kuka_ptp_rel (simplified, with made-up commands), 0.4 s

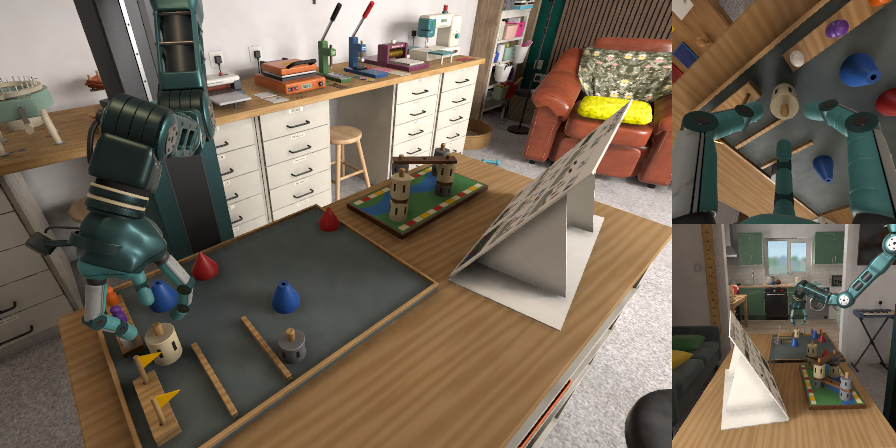R joints 45 33 79 -23 -79 -145, 422 -406 101, 0 0 -100, -13 99 0, 50, tips 0 -34 152, 29 16 153, -29 16 153. Torso joints 720. Base. Camera 829 -546 470, -47 68 -56, 83 56 -2

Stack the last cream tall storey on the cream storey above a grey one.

PTP_REL {A1 -0.01, A2 -1.17, A3 -6.89, A4 -1.15, A5 7.12, A6 3.86}
GRIP(43.7)
SET_thumb({thumb_x 0.0, thumb_y 3.2, thumb_z -0.1})
SET_index({index_x -4.0, index_y -2.3, index_z 0.0})
SET_middle({middle_x 4.0, middle_y -2.3, middle_z 0.0})
